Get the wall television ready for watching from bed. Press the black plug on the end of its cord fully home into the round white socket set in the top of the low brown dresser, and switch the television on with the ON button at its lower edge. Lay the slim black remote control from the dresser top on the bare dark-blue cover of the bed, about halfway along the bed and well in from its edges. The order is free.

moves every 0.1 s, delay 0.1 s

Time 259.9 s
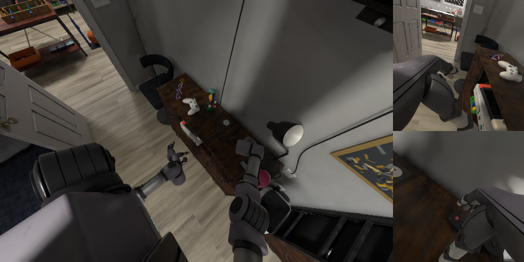C565 R578709319500600500578500562096t515488623i526605624m505606625r484606622l460602603e540621234 L474708315538567564585502447096t515512623i526395624m505394625r484394622l460398603e415645228 E551565

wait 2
Rr501490501l500498501
Rr504458494l505476507
Rr505437467l511447495
Rr503450447l512440467
Rr501479458l507463454
Rr500497480l501490466
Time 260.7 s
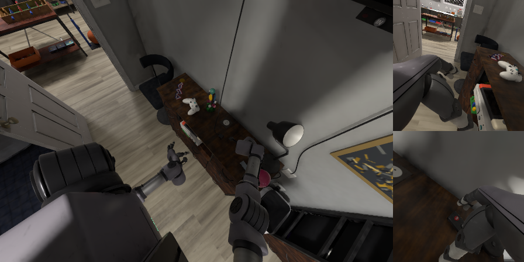C565 R578709319500600500578500562096t515488623i526605624m505606625r489542590l472547597e540621234 L474708315538567564585502447096t515512623i526395624m505394625r484394622l460398603e415645228 E551565

Rr500499493l499502485
Rr500500495l500501494
R505499500501500498500t500503501i500497501m500496500 L501497505501500500500
R512498501503499495500t500507501i499493501m500493500 L503491513502501501500
R520496501506498491500t500510501i499490501m500490500 L503482522505502501500
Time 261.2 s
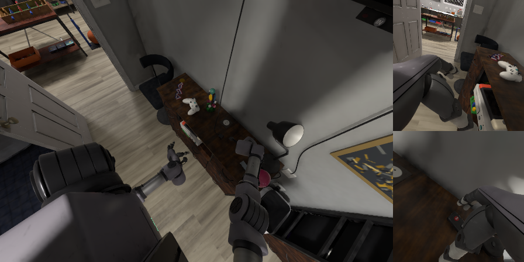C565 R578709320501600501578499562096t515488623i526605625m505605625r489540567l473538560e540621233 L474707316538567564585502447096t515512623i526395624m505394625r484394622l460398603e415645228 E551565

R527495501508497488500t500511500i499490500m500490500 L501472527508504502500
R528496498510496486500t500510500i499491500m500489500 L495464525510507502500
R527495498511495485500t500510500i499490500m500489500 L489457520513509502500
R522497494512494486500t500506500i500496500m500495500 L484453511514510501500
R519496491513494486500t500505500i500497500m500496500 L483451503515510501500
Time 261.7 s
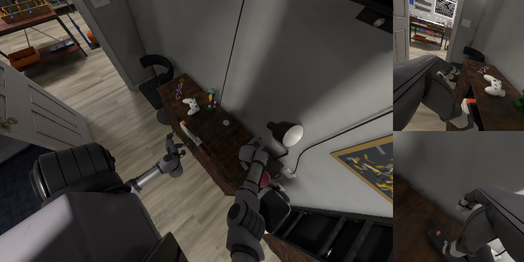C565 R592706320521596516572474565069t515504624i524588626m505589625r489540566l473538560e539628228 L473691328542558570579513441096t515512623i526395624m505394625r484394622l460398603e407644236 E551565

R514497487514494486500t500504500i500500499 L486451497514509502500
R509497483514494487500t500511500i500495500m500494500r500500498l500500498 L489454493513508502500
R503497479514493488500t500501500i500498500m500499500r500500499l500500499 L493460490510506501500
R499496474514493489500t500498500 L496470489507504501500
R492494470515492489500i500501500r500500501l500500501 L497482492505502500500
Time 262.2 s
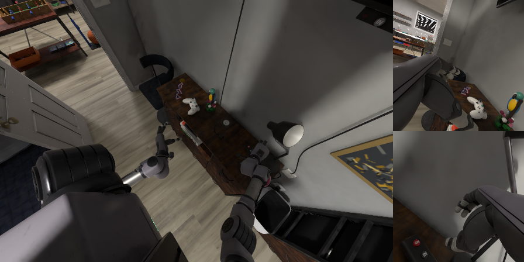C565 R599704314539583540554444562054t515514624i524583626m505583625r489540565l473538559e534639215 L467667326552544573569529434096t515512623i526395624m505394625r484394622l460398603e391634233 E551565

R486493466515491490500 L499492496
R478492462515489492500
R472491460514488495500
R466493459512486497500
R463494461509484500500
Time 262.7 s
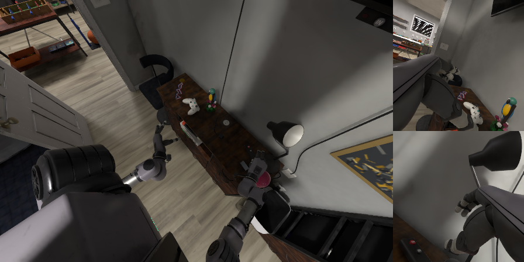C565 R591699297541562566534422552059t515510624i524584625m505584625r489540566l473538560e521651194 L466662324554540574567532434096t515512623i526395624m505394625r484394622l460398603e390631229 E551565

R466497464505484503500
R471499468500485506500
R478501471496486508500
R485501473493489509500
R494502475491492508500
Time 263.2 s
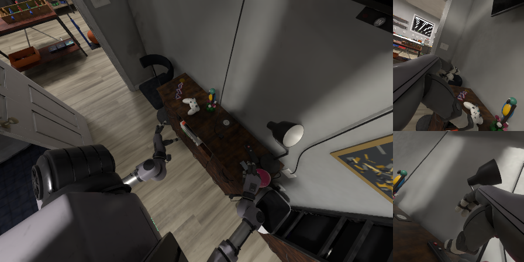C565 R573698280518560578524421556059t515510624i524584625m505584625r489540566l473538560e508654177 L466662324554540574567532434096t515512623i526395624m505394625r484394622l460398603e391631229 E551565

R500501476489494508500
R508499476487497508500
R514496476486500508500
R520493475485503507500
R525490476484505506500
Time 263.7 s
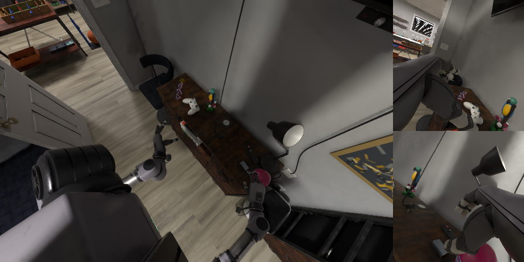C565 R574698266501576565529438573059t515510624i524584625m505584625r489540566l473538560e506655171 L466662324554540574568532434096t515512623i526395624m505394625r484394622l460398603e391631229 E551565

R531486475484508504500
R535482475484510503500
R537479474484511502500
R537476475484511502500
R538474474483511501500
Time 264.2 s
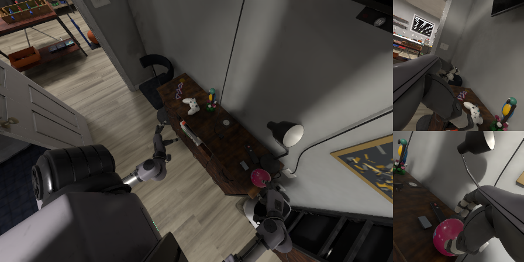C565 R590691252501591541544463582059t515510624i524584625m505584625r489540566l473538560e511655169 L466662324554540574568532434096t515512623i526395624m505394625r484394622l460398603e391631229 E551565

R537473473483511501500
R533473472483509501500
R528474473483506501500
R522478476484503502500
R514484481487501502500
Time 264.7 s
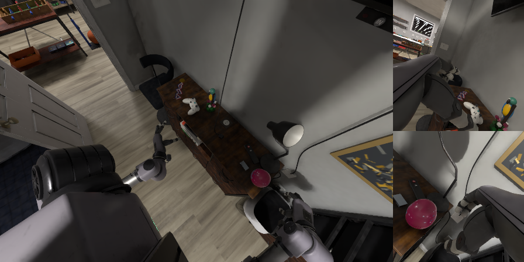C565 R607678236504599512559488580059t515510624i524584625m505584625r489540566l473538560e526653170 L466662324554540574567532434096t515512623i526395624m505394625r484394622l460398603e391631229 E551565

R507491489492500502500
hold
hold
R499501500
hold
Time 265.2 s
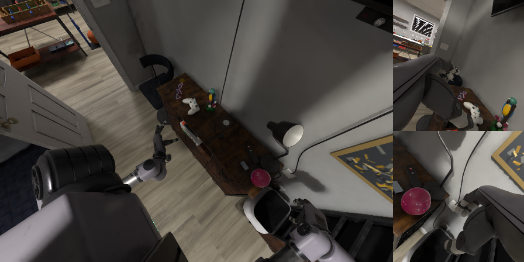C565 R611674230501600500560500580059t515510624i524584625m505584625r489540566l473538560e533652171 L466662324554540574568532434096t515512623i526395624m505394625r484394622l460398603e391631229 E551565

R500500500 B500503500
B499510502
B497520504
B495531505
B494541507
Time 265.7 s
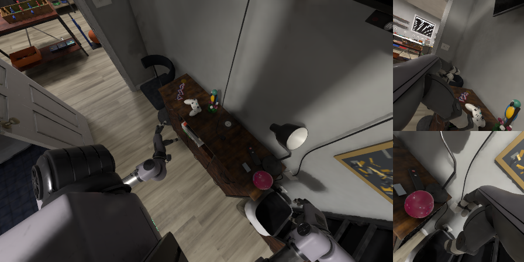C565 R611673230501600500560500580059t515510624i524584625m505584625r489540566l473538560e534652170 L466662324553540574568532434096t515512623i526395624m505394625r484394622l460398603e392631228 E551565

B493549508
B492556510
B492561510
B491566511
B490568512
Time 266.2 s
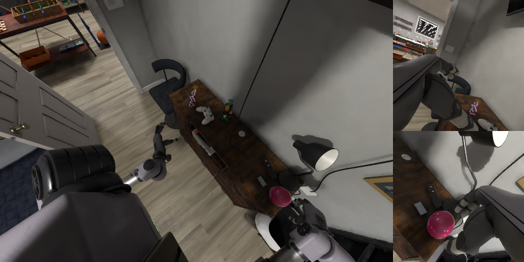C565 R611674230501600500560500580059t515510624i524584625m505584625r489540566l473538560e535652168 L466662324553540574568532434096t515512623i526395624m505394625r484394622l460398603e393631227 E551565

B490570512
B490570512
B490567511
B491564511
B492558510
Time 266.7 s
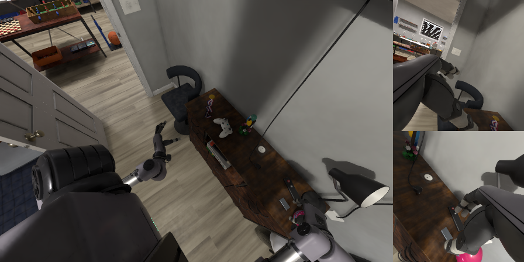C565 R611674230501600500560500580059t515510624i524584625m505584625r489540566l473538560e535652168 L466662324554540574568532434096t515512623i526395624m505394625r484394622l460398603e393631227 E551565

B493552509
B494544508
B495535506
B496526504
B498516503
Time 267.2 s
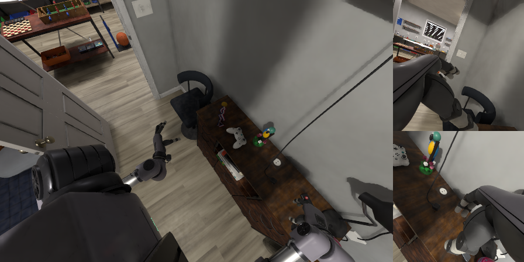C565 R611674230501600500560500580059t515510624i524584625m505584625r489540566l473538560e534652170 L466662325554540574567532434096t515512623i526395624m505394625r484394622l460398603e392631228 E551565

B500507501
B505506496
B513513490
R500500502500500500500 B522524485
B530533480
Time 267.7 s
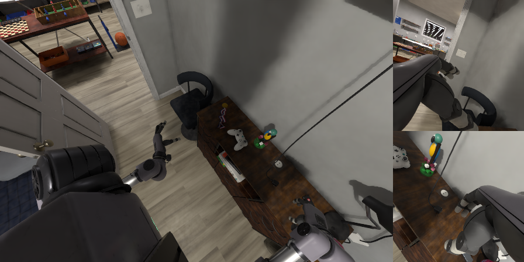C565 R611674230501600499560500580059t515510624i524584625m505584625r489540566l473538560e533652169 L466662324553540574568532434096t515512623i526395624m505394625r484394622l460398603e390631227 E551565

B535539475
B541544471
B545548469
B545549469
B545549468
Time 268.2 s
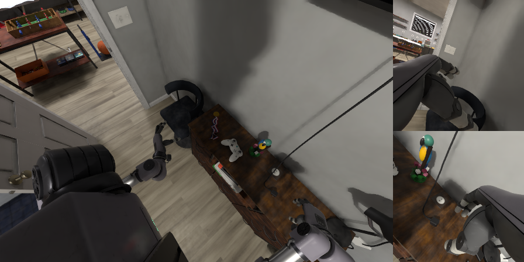C565 R611674230501600500560500580059t515510624i524584625m505584625r489540566l473538560e533652168 L466662324553540574568532434096t515512623i526395624m505394625r484394622l460398603e390631224 E551565

B544547469
B541543471
B537539474
B530533479
B522524485
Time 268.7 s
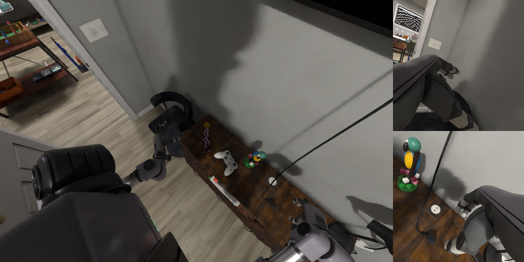C565 R611674230501600500560500580059t515510624i524584625m505584625r489540566l473538560e533652169 L466662325553540574568532434096t515512623i526395624m505394625r484394622l460398603e390631226 E551565

B514515490
L500501498
hold
hold
hold
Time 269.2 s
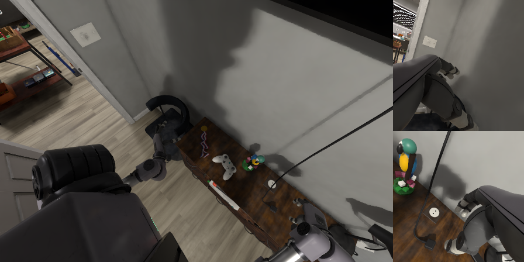C565 R611674230501600499560500580059t515510624i524584625m505584625r489540566l473538560e533652171 L466662324553540574568532434096t515512623i526395624m505394625r484394622l460398603e391631229 E551565

hold
hold
E498500
E486496
E462490
E430482
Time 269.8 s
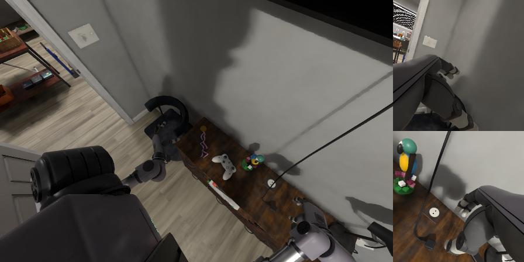C564 R611674233501600499557500582059t515510624i524584625m505584625r489540566l473538560e534652172 L464662323552540576569532436096t515512623i526395624m505394625r484394622l460398603e391631226 E550564

E398474
E370467
E351462
E342460
E341460
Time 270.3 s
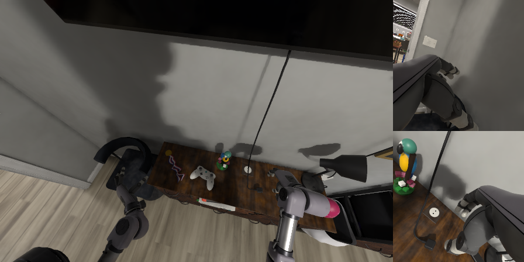C556 R592676293501600500502500600059t515510624i524584625m505584625r489540566l473538560e563655199 L419665285500540592593532485096t515512623i526395624m505394625r484394622l460398603e414634164 E516556

E351462
E371467
E398474
E431483
hold
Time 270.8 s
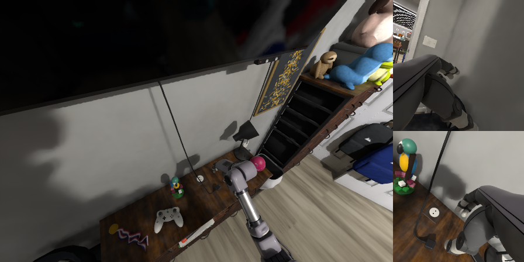C545 R529680336501600501436500577059t515510624i524584625m505584625r489540566l473538560e568659246 L404668217441540570580532550096t515512623i526395624m505394625r484394622l460398603e479638121 E475545

hold
hold
hold
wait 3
R500502500 L500502500
R500507500e500507500 L500507500e500507500
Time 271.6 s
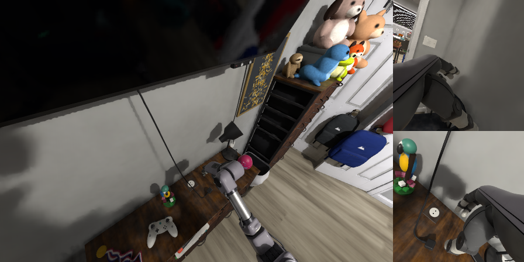C544 R520681338501600501429500571059t515510624i524584625m505584625r489540566l473538560e567659251 L405669208434540564575532557096t515512623i526395624m505394625r484394622l460398603e488638120 E470544

R500514500e500515500 L500514500e500515500
R500521500e500521500 L500520500e500521500
R500526500e500522499 L500526500e501523501
R500526500e500522498 L500526500e502523502
R500524500e500522499 L500524500e501522501
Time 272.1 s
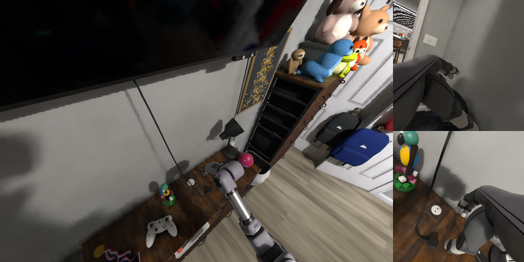C544 R520682338501600501429500571059t515510624i524584625m505584625r489540566l473538560e567659251 L405670208434540564576532557096t515512623i526395624m505394625r484394622l460398603e489639120 E470544

R500521500e500521500 L500521500e500521500
R500521500e500522500 L500521500e500521500
R500521500e500521500 L500521500e500521500
R500521500e500521500 L500521500e500521500
R500520500e500521500 L500520500e500520500
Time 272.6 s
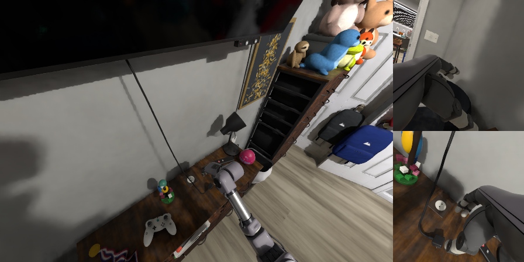C544 R520682338501600501429500571059t515510624i524584625m505584625r489540566l473538560e567659251 L405671208434540564576532557096t515512623i526395624m505394625r484394622l460398603e489639120 E470544

R500521500e500521500 L500521500e500521500
R500519500e500521501 L500519500e499520499
R500513500e500520502 L500513500e498519497
R500506500e500513502 L500507500e498512497
hold
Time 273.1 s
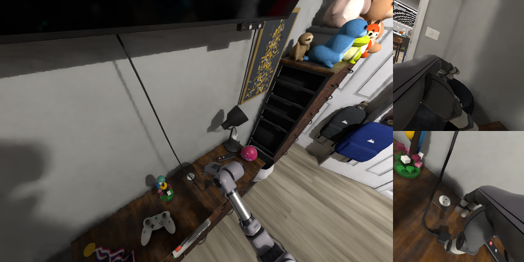C544 R520681338501600501429500571059t515510624i524584625m505584625r489540566l473538560e567659251 L405670208434540564575532557096t515512623i526395624m505394625r484394622l460398603e489638120 E470544

hold
R500501500
hold
R500502500t500502500i500499500m500499500
R502508502t500505500i500495500m500495500 L500500500
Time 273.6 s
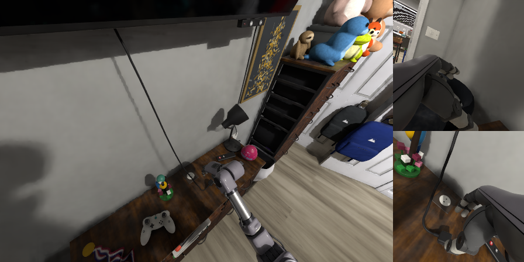C544 R520680338501600501429500571059t515510624i524584625m505584625r489540566l473538560e567659252 L405669208434540564575532557096t515512623i526395624m505394625r484394622l460398603e488638120 E470544

R503515503t500505500
R506524505t500501500i500499500m500499500
R507531506501501499500t500507500i500497500m500497500r500500499l500500499
R506534506t499500500i500499500m500499500r500500501l500501500
R503533504t500503500i500498500m500498500r500500501l500501500
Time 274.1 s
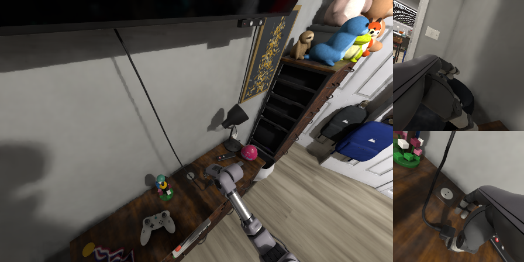C544 R522692340502600501430500571048t515516624i523579626m505579625r489540566l473538559e569659251 L405669208434540564576532557096t515512623i526395624m505394625r484394622l460398603e488638120 E470544

R502527502t500498500r500500501l500500501
R501520500t500499500l500499500
R500510500r500500499
R500504500
hold
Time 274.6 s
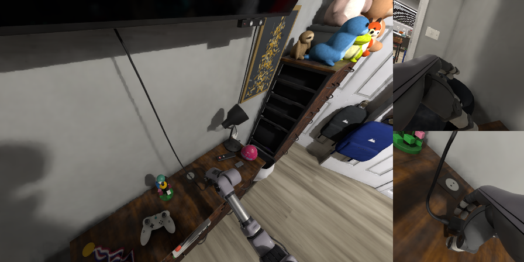C544 R523702341502600501430500571048t515515624i523578626m505578625r489540566l473537559e569659249 L405669208434540564575532557096t515512623i526395624m505394625r484394622l460398603e488638120 E470544

hold
Rt500501500i500498500m500499500
Rt500505500i500495500m500495500
Ri500495500
Rt500505500i499494500m500495500
Rt500504500i499494500m500495500
Rt500504500i499494500m500495500
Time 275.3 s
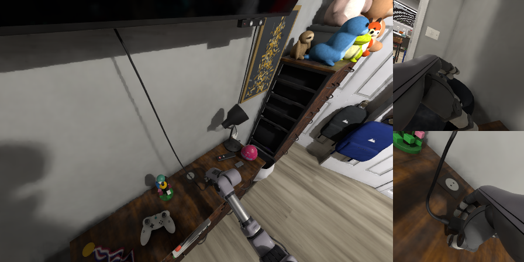C544 R523702341502600502430500571038t515520624i523573626m505573625r489540566l473537559e569659249 L405669208434540564575532557096t515512623i526395624m505394625r484394622l460398603e488638120 E470544

Rt500504500i499494500m500495500
Rt500505500i499494500m500495500
Rt500505500i499494500m500495500
Rt500500499i500499500m500498500
Rt501515496i499492497m500494497r500500499l500500499
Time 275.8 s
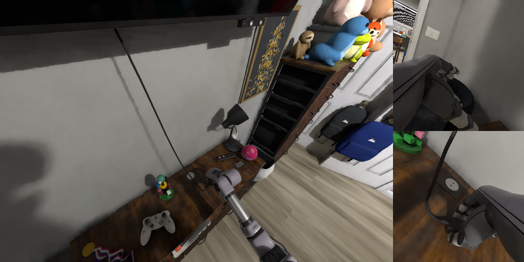C544 R523702341502600502430500571027t515524625i522565626m505566626r489540566l473537559e569659249 L405669208434540564575532557096t515512623i526395624m505394625r484394622l460398603e488638120 E470544

Rt503531489i499485494m500487494r500500497l500500498
Rt505543481i498478491m500482491l500500497
Rt506541482r500500497
R500499500m500481491r500500497l500500498
R497492502l500500498
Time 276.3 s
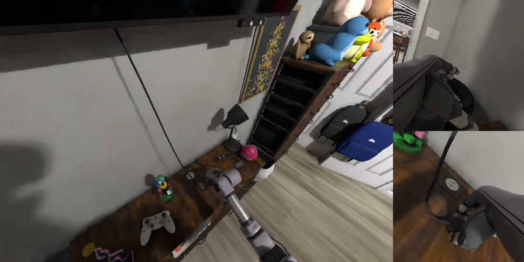C544 R523702341502600502430500571024t514526624i522564625m505565625r489540563l473537557e569659249 L405669208434540564575532557096t515512623i526395624m505394625r484394622l460398603e488638120 E470544

R493484504499500501500r500500497l500500498
R483482509496501505500
R475485514493503508500r500501497l500501498
R468491517491504510500
R465496519489505512500
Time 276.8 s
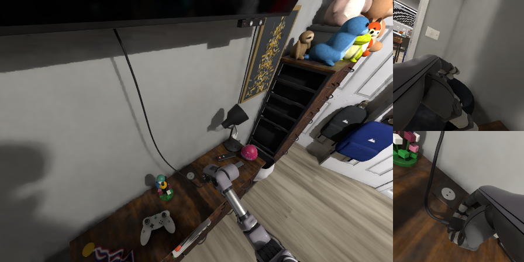C544 R516696344496600497431500573023t514526624i522564625m505565625r489540558l473538554e565658255 L405669208434540564575532557096t515512623i526395624m505394625r484394622l460398603e488638120 E470544

R464499519489505513500r500501499l500501498
R465500519489505512500
R467501518490504511500
R470503516492504510500t507540482r500501499l500501499
R477508512495503507500
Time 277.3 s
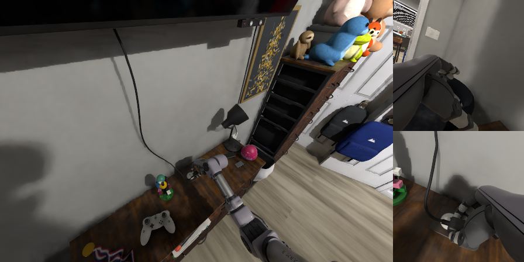C544 R497695353474594478437501578023t514526624i522564625m505565625r488542557l472539551e553652269 L405669208434540564575532557096t515512623i526395624m505394625r484394622l460398603e488638120 E470544

R485512507
R494509503
hold
hold
R500500500
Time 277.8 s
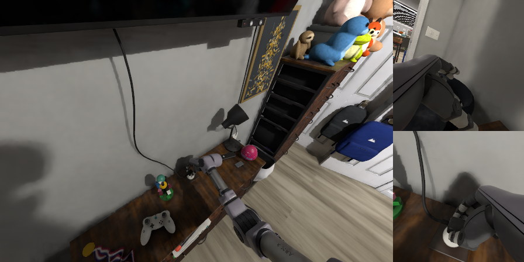C544 R490699357468591475439501579023t514526624i522564625m505565625r488543556l472540551e548648274 L405669208434540564575532557096t515512623i526395624m505394625r484394622l460398603e488638120 E470544

hold
hold
hold
hold
hold
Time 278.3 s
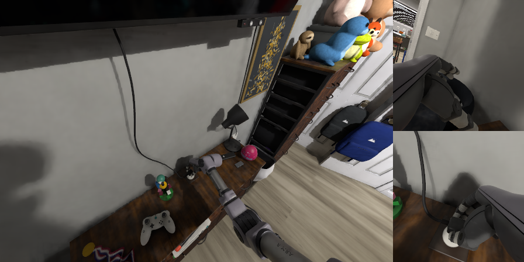C544 R490699357468591475439501580023t514526624i522564625m505565625r488543556l472540551e548648274 L405669208434540564575532557096t515512623i526395624m505394625r484394622l460398603e488638120 E470544

hold
R500501500499500501500
R500503499499501502500
R500504499499501502500
R500505499
R500505500
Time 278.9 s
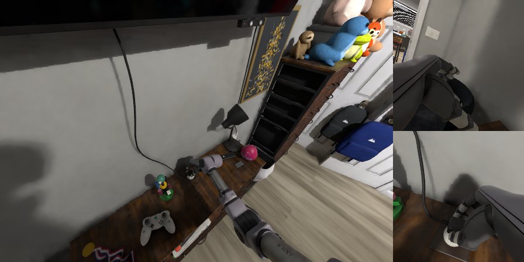C544 R490700356466591474440500580023t514526624i522564625m505565625r488543556l472540551e548648274 L405669208434540564576532557096t515512623i526395624m505394625r484394622l460398603e488638120 E470544

R500505501
R500505500
R500506500
R500506499
R500507499
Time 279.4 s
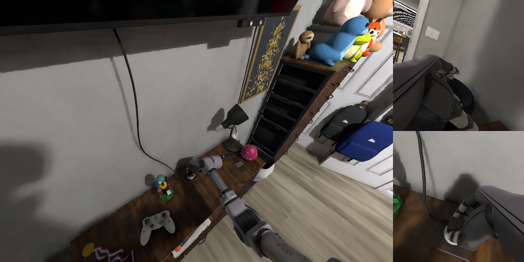C544 R490702356466590474440500580023t515526624i522564625m505564624r488543556l472540551e548648274 L405669208434540564576532557096t515512623i526395624m505394625r484394622l460398603e488638120 E470544

R500509499
R500509498
R501508498
R501510498
R501512497
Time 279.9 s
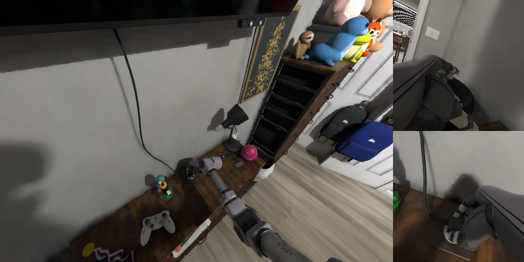C544 R490704356466590474440500580023t516526624i522564625m505564624r488543556l472540551e548648275 L405669208434540564575532557096t515512623i526395624m505394625r484394622l460398603e488638120 E470544

R501513497
R501514496
R502515496
R502515495
R500500499500500500500 L500500499
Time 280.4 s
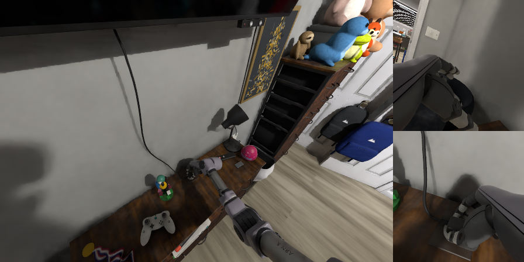C544 R490706356465590474440499580023t516525624i522563625m505563623r488543556l472540551e548648275 L405669208434540564575532557096t515512623i526395624m505394625r484394622l460398603e488638120 E470544

R501500498
hold
R500501499
hold
hold
R500501499499500499500t504535486i498481493m500484493
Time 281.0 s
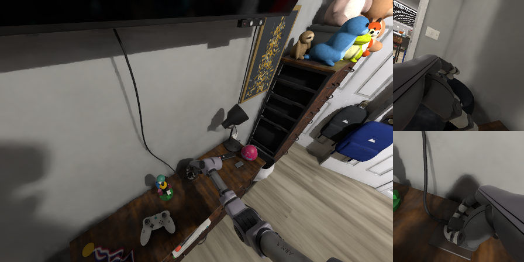C544 R490705356465590474440499580023t515525624i522564625m505564624r488543556l472540551e548648275 L405669208434540564575532557096t515512623i526395624m505394625r484394622l460398603e488638120 E470544

Rt501516496i499492498m500493498
R501501498t500499500i500501500m500499500
R501501498m500501500
hold
Rt500499500i500500499m500501500
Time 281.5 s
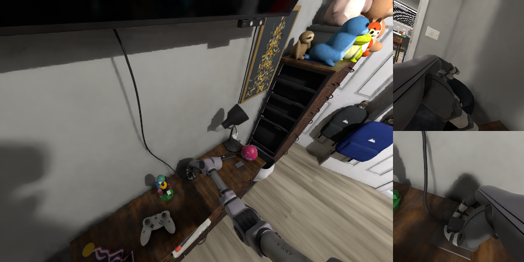C544 R490705356466590474440500580028t515523624i522566626m505566624r488543556l472540551e548648275 L405669208434540564575532557096t515512623i526395624m505394625r484394622l460398603e488638120 E470544

Rt500498500i500501500m500502500
Rt500495500i501506500m500506501r500499502l500499502
Rt500494500i501510500m500512501r500499505l500499504
Rt500493500i501511500m500516501r500497506l501498505
Rt500496500i501506500m500516501r500498506l500498505
Rm500513501r500499505l500499505
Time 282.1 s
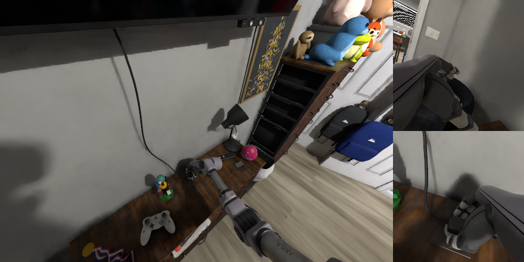C544 R490705356466590474440500580043t515517624i523576625m505574624r488541560l473538554e548648275 L405669208434540564575532557096t515512623i526395624m505394625r484394622l460398603e488638120 E470544

R500500500m500509501
R502493502r500500502
R504482504500501500500m500504502
R508472504502505501500t500501500m500496501
R513467500503510502500m500492500
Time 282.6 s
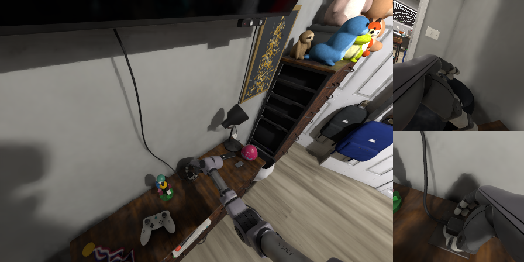C544 R491702357466590474440500580053t515515624i523578625m505587625r489540566l473538559e549648275 L405669208434540564575532557096t515512623i526395624m505394625r484394622l460398603e488638120 E470544

R519468493503515502500m500492499
R525469487503518501500
R531472481503519500500m500498500
R537473478502519499500
R540475477501519497500
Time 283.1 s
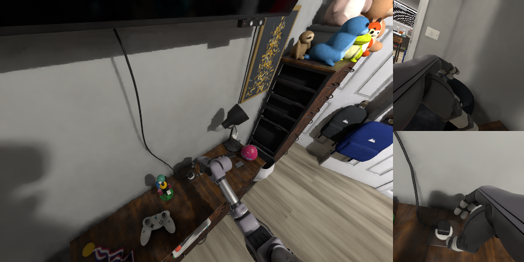C544 R502686353460591489463494593047t515516624i523578625m505578625r489540566l473538559e559656260 L405669208434540564576532557096t515512623i526395624m505394625r484394622l460398603e488638120 E470544

R541476478500519496500
R540476480501519496500
R540476483501519496500
R540473485502519496500
R539471488502519496500
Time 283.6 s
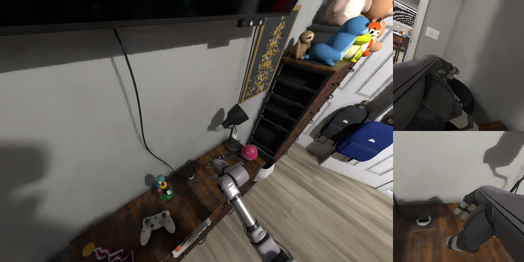C544 R523673343464593505496493600047t515516624i523578625m505578625r489540566l473538559e572660246 L405669208435540564576532557096t515512623i526395624m505394625r484394622l460398603e488638120 E470544

R537469491503518497500
R535465495505518497500
R532461498506518498500
R530457501507518499500
R526454506508516500500
